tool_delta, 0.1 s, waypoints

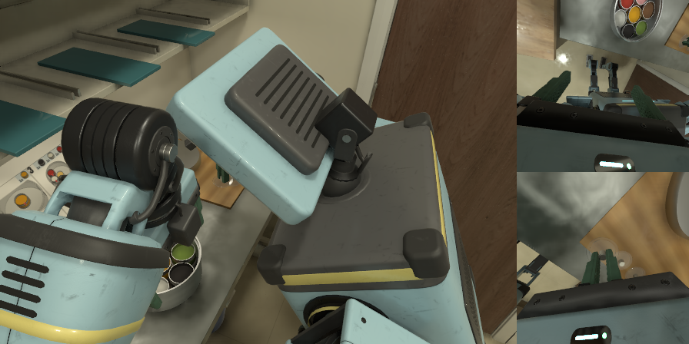R -76 639 774, 0 100 0, -61 0 79, 13. L -94 376 290, 6 98 20, 32 -21 92, 110. Base. Camera 1582, 2 63 78, 100 -4 0

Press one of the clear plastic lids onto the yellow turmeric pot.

R500500500500500498493 L500500501502499500500 B500499500
